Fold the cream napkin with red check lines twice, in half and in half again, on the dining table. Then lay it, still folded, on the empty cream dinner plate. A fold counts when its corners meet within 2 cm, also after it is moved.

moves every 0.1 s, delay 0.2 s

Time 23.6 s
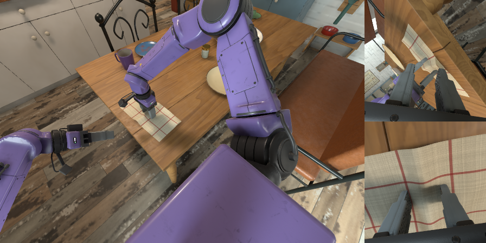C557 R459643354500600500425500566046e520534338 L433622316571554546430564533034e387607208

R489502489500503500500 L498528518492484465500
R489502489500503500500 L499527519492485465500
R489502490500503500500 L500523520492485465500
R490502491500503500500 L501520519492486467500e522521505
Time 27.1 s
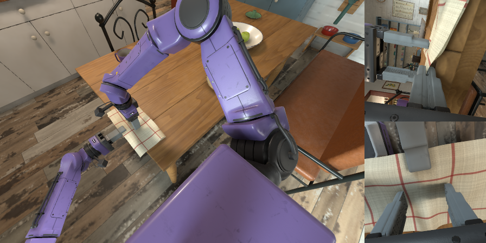C557 R443639339498600498431500572064e509533332 L436640333573500569500600500002e404625213

R508478507490500511500 L503485503
R509479509489500511503 L503485503
R510482510489500511500 L504486503
R510485510489500511500 L504486504
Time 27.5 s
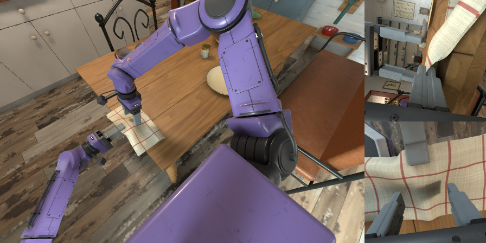C557 R445632341486598488431499573070e520532337 L436635333573500569500600500002e402624212

R509488508491500509500 L504486504
R507491507494500506500 L504487504e500498503
R504495504497500503500 L502492502
hold
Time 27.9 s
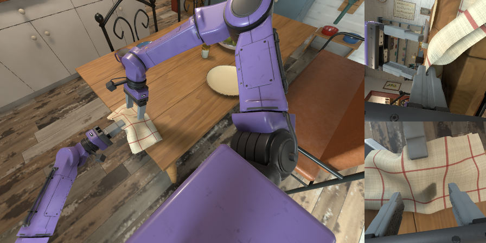C557 R448626344474594476431500572070e534536342 L438630334573500569500600500002e400622213

hold
hold
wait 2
R499507498498500502490 L500502499
R497515496496500504488 L499503498
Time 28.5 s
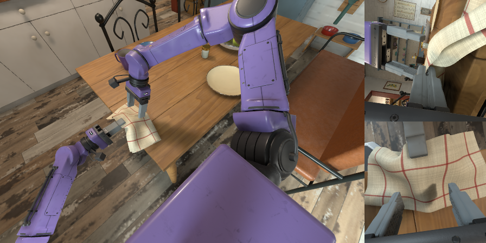C557 R449626345473593474431500573070e537538343 L438629335573500569500600500002e401622213

R495524494495500505500 L498507498
R494526494495500506500e498519508 L497508497
R495523494496500505500 L498507497
R496519494 L499504498
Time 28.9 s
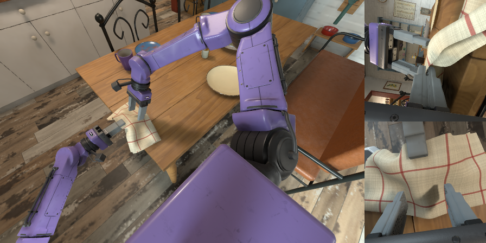C557 R448631344469590471431500573058e538541345 L437630334573500569500600500002e401623213

R497516495 L500501499
R498515496
R498514497
R498512498
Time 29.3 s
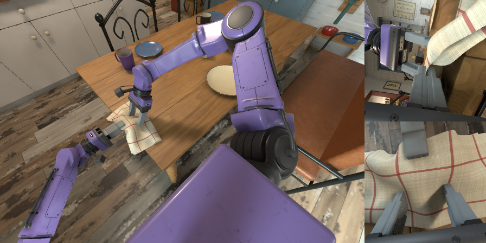C557 R446638342466588468431500573058e536546346 L437631334573500569500600500002e401623212

R499508498
R499504499500500500490
hold
R500501500500500500490 L500500501
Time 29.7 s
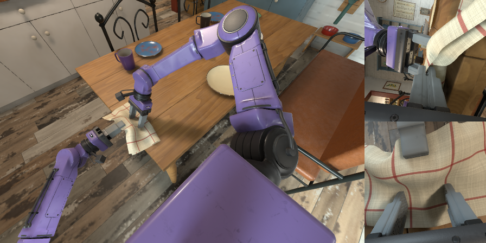C557 R446641341466588468431500573058e535548347 L437632334573500569500600500002e401623212

R500501501500500500490 L501500501
R500501501500500500490
R500501501500500500490 L502499501
R500500500500500500490 L502499502
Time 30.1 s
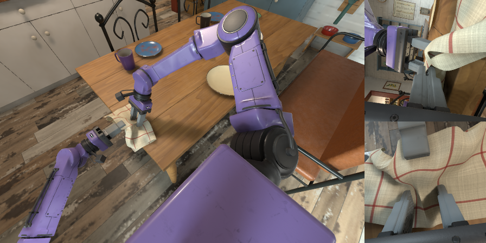C557 R446641341466588468431500572032e534548347 L437632334573500569500600500002e401623213

R500500500500500500490
R500499501500500500490
R500499501501500500490 L501500501
R500498501501500500493
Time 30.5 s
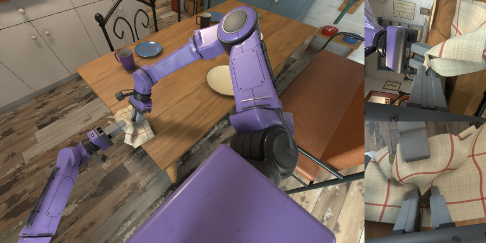C557 R446641341466588467431500572013e534548347 L438632334573500569500600500002e401623213

R500498500500500500495
hold
hold
hold
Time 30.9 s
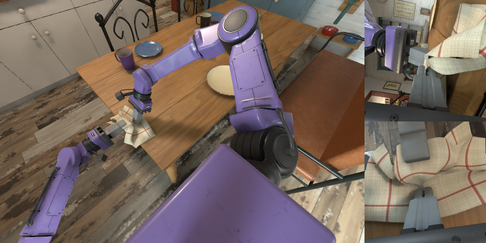C557 R446641341466588468431500572002e535548347 L438632335573500569500600500002e402623213

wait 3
R500499500 L500499500
R500493500501500499500 L500493500
R501485500502500499500 L501485501
R502476501504500496500 L501478501
R503471503506500494500e495472488 L502473502
R503469505509500490500e489466483 L502471504
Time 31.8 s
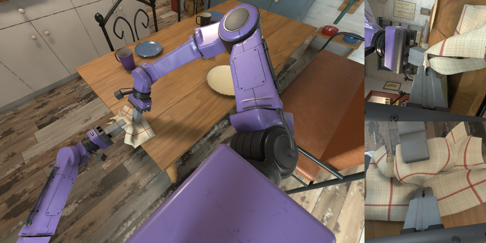C557 R446639341467589468431500572002e535546346 L438629335573500569500600500002e401622213

R504468507512500488500 L503471506
R505470508513500486500 L503474507
R506472509514500486500 L504476507e496492508
R507474510513500486500 L506478508e498493509
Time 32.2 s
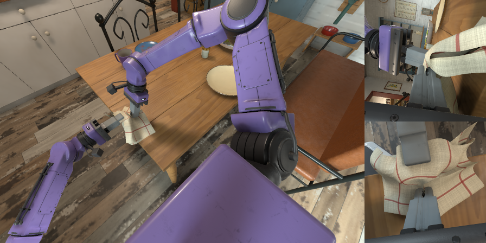C557 R447629343475594477431500573002e533536342 L439620336573500569500600500002e398619214

R508475512513500486500 L507478510e499493511
R510475514511500488500 L510478514
R512477516508500491500 L512479516
R514481516505500495500 L513482517
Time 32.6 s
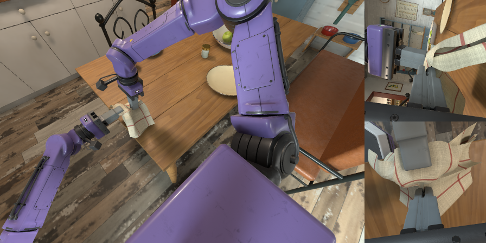C557 R449619347492599492431500573002e527526334 L441612339573500569500600500002e396616218

R513487515 L513487515
R510493510 L509493509
hold
L500499501
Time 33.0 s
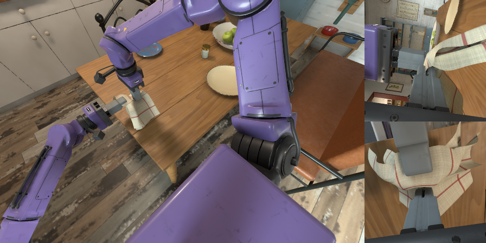C557 R454612352499600500431500573002e527522330 L445606344573500569500600500002e397612224

hold
hold
hold
hold
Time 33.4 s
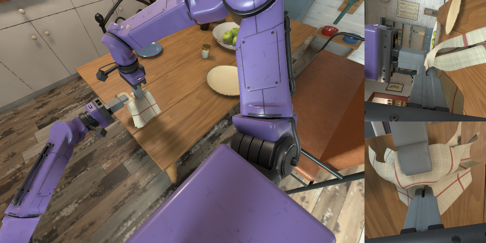C557 R455611353500600500431500573002e528522330 L446605346573500569500600500002e397612225

hold
hold
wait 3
L499500499500500500516
L499501499500500500540
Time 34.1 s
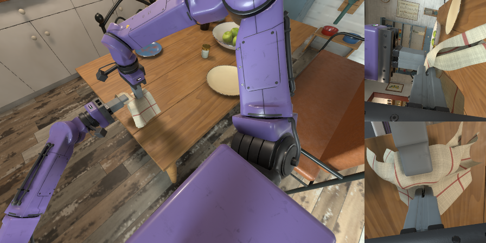C557 R455611353500600500431500573002e528522330 L446605346573500569500600500002e397612225

L499502499500500500540
L499503498500500500513
hold
L499502499
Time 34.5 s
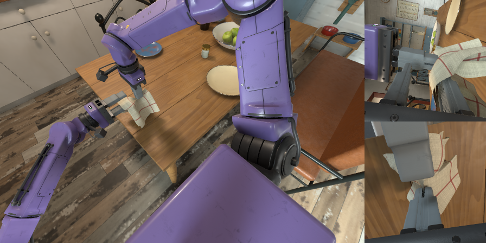C557 R455611353500600500431500573002e528522330 L446605345573500569500600500043e397612224

hold
hold
hold
hold
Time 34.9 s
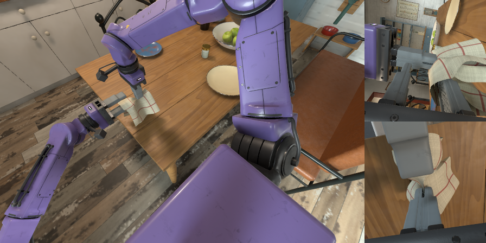C557 R455611353500600500431500573002e528522330 L446606345573500569500600500043e397612224

hold
hold
hold
hold
